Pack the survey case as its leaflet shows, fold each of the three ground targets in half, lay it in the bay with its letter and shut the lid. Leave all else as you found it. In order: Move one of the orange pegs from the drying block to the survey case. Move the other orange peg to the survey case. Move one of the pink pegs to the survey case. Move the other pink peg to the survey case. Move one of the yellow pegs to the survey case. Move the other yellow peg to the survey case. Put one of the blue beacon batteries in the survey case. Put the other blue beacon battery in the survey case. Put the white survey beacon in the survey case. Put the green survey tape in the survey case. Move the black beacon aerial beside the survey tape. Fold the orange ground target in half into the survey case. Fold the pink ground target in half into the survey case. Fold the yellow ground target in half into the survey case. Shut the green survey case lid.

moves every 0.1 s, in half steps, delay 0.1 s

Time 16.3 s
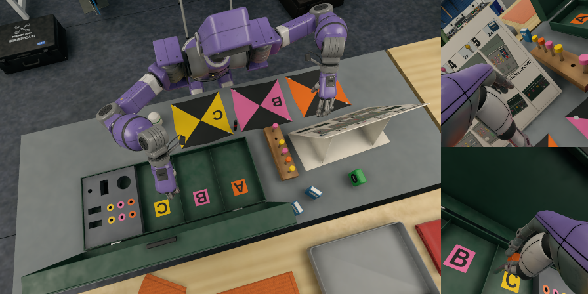C568 R447710296500600501507501400009t515534624i523553624m505562626r490543556e393697362 L595717387500600500493500600096t515512623i521394624m504394625r487393622e607693480

R412502452499530502500e485492514
R410504451498528499500m501481490
R409508457498528499500
R405512460499526502500
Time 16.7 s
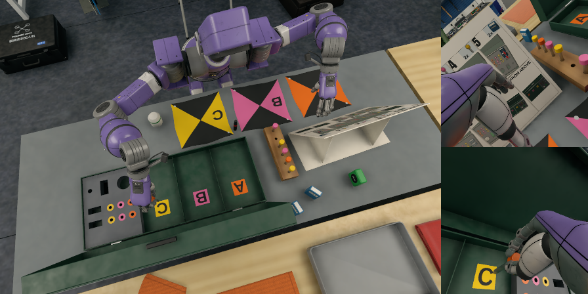C568 R431711287501600501488501401009t515533624i523553624m508562626r490543556e391695364 L595717387500600500493500600096t515512623i521394624m504394625r487393622e607693481

R407512463499524502500i499496499m496483492
R409514463499524502500
R422522470499522502500t504523491i500499499m496481490
R440530477498516499500m499479489
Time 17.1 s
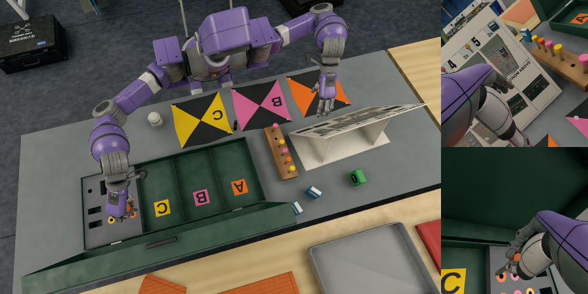C568 R412713279500600501471501404007t515535624i523550624m506563626r490543556e390696365 L595717387500600500493500600096t515512623i521394624m504394625r487393622e607693481

R468534488498510499500
R489530496t498514495i500503501m499483491
R502518501499500502500t498513496
R502506501
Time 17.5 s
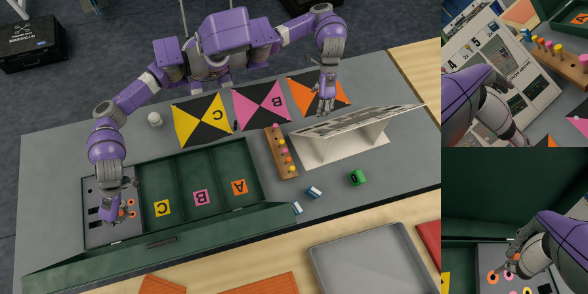C568 R406720277500600500465500406008t516534624i523553624m508562625r490543556e389699366 L595717387500600500493500600096t515512623i521394624m504394625r487393622e607693481

Rt498515495m498484493
hold
hold
R502502501i499495498m498486493
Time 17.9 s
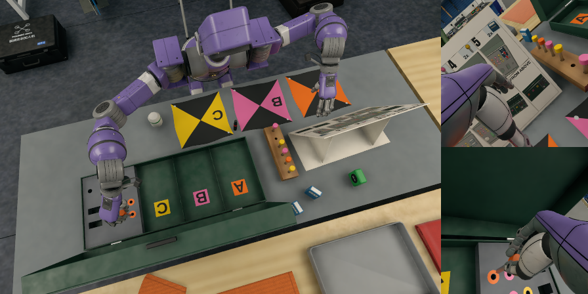C568 R406720277500600500465500406010t516533624i523554624m507561625r490543556e389699366 L595717387500600500493500600096t515512623i521394624m504394625r487393622e607693481

R501506503501500503500
R503512505503500505500
R504516508505500506500e497496503
R503520505
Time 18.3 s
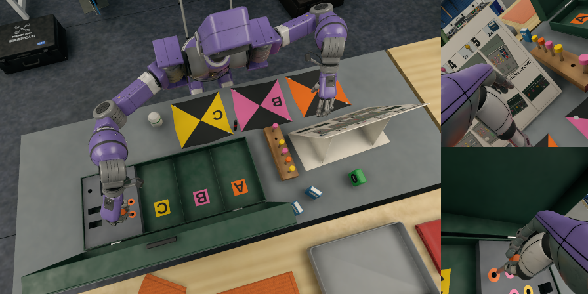C568 R406722278498600502466501406008t516533624i523552623m506561625r490543556e389699366 L595717387500600500493500600096t515512623i521394624m504394625r487393622e607693481

R502520501
R500522500t498516494i500499499
R500522500
R500518500
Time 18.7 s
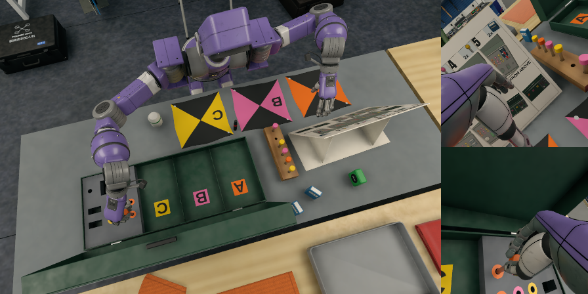C568 R406727278497600503465501406008t516533624i523552623m506561625r490543556e388700367 L595717387500600500493500600096t515512623i521394624m504394625r487393622e607693480

R502512501
hold
R500502500
hold
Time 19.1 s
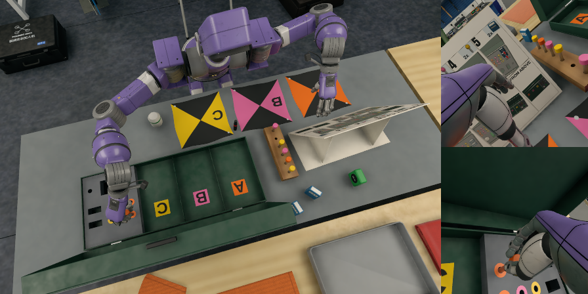C568 R406729278497600503465501406008t516533624i523552623m506561625r490543556e387701367 L595717387500600500493500600096t515512623i521394624m504394625r487393622e607693480

hold
R500502500
R500506500
R500512500
R500516500
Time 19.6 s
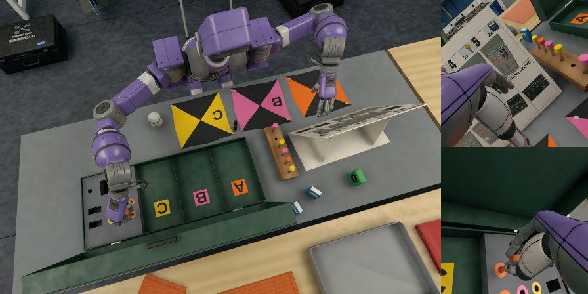C568 R406730278497600503465501406008t516533624i523552623m506561625r490543556e387701367 L595717387500600500493500600096t515512623i521394624m504394625r487393622e607693480

R500516500t497516495i500499501
R500516500
R500512500
R500508500
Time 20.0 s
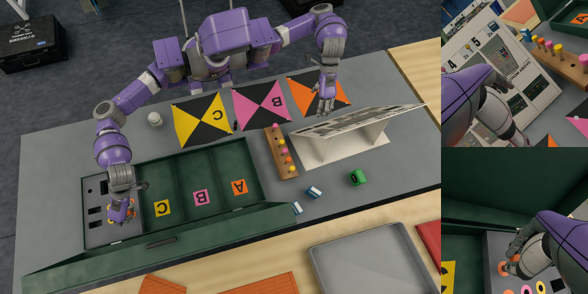C568 R407733278497600502465501406008t515533624i523551624m506561624r490543556e387702368 L595717387500600500493500600096t515512623i521394624m504394625r487393622e607693480

Rt498519493i499498499m499485493
Rt498522492i499497499m499484493
Rt499524491i499496498m500483492
hold
Ri500499499
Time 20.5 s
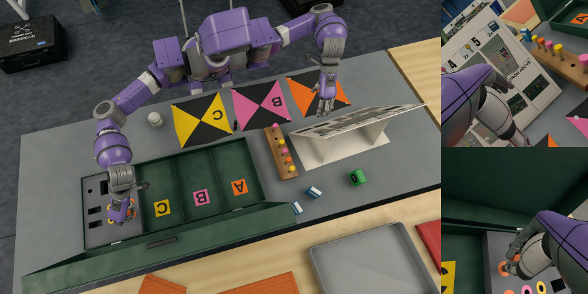C568 R407733278497600502465501406007t515533624i522549623m506561624r490543556e387702368 L595717387500600500493500600096t515512623i521394624m504394625r487393622e607693480

R498500499
R498492499
hold
Rt500517494i500503501m496485493
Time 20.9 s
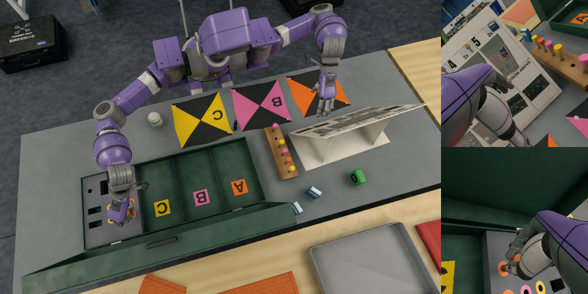C568 R406732278497600503465501406007t513533624i522549622m509561625r490543556e387702367 L595717387500600500493500600096t515512623i521394624m504394625r487393622e607693480

Rt501516495
hold
Rt501515495i500498499m499486493
R500508500
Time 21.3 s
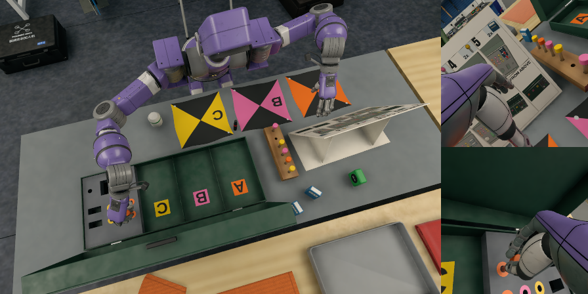C568 R406732278497600503465501406008t515533624i522552623m506562625r490543556e387702367 L595717387500600500493500600096t515512623i521394624m504394625r487393622e607693480

R500516500
R500514500
Rt498516494m500485493
Rt498519493i499499500m500484493
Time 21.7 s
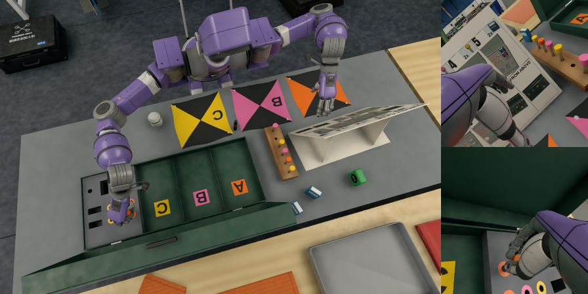C568 R406733278497600502465501406006t516534624i522549622m505561624r490543556e387702368 L595717387500600500493500600096t515512623i521394624m504394625r487393622e607693480

Rt498521492i499497499m500484492
Rt499517494i500498499m499487494
Rt499506498i500500499m499495498
Rt500499500i500501500m499500500
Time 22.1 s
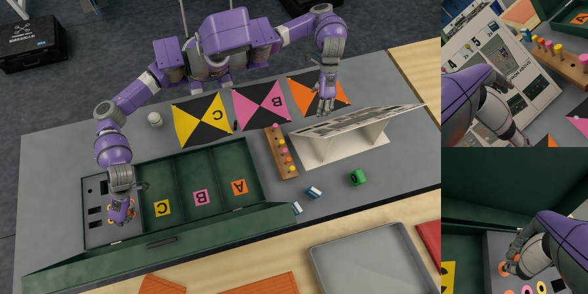C568 R406733278497600502465501406006t516534624i522548622m507561624r490543556e387702368 L595717387500600500493500600096t515512623i521394624m504394625r487393622e607693480

Rt500499500i500502501m500501500
Rt500498500i501503501m500502500
Rt500497500i501505501m500504500
Rt500492500i501514502m500509501r500498504
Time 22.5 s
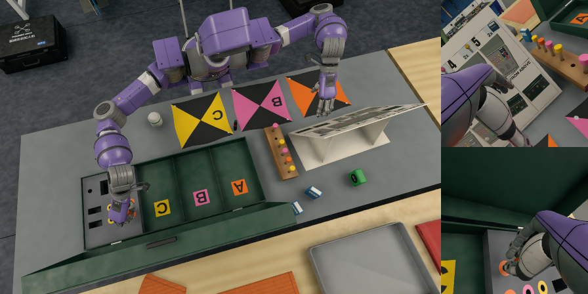C568 R406734278497600503465501406010t516532624i523551623m506562624r490543556e387703368 L595717387500600500493500600096t515512623i521394624m504394625r487393622e607693480

Rt499489500i501519502m500511501r500499505
Ri501516502m500508501r500499506
Ri500509501m500503500r500499506
Ri500504500
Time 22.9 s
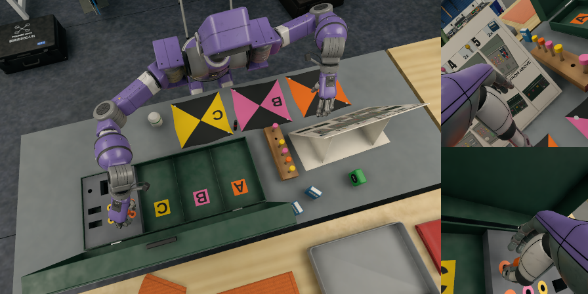C568 R406734278497600503465501406034t515522624i524569625m506573625r490542561e387703368 L595717387500600500493500600096t515512623i521394624m504394625r487393622e607693480

Ri500502500r500499503
hold
hold
hold
R500486500t500499500i500501500m500501500
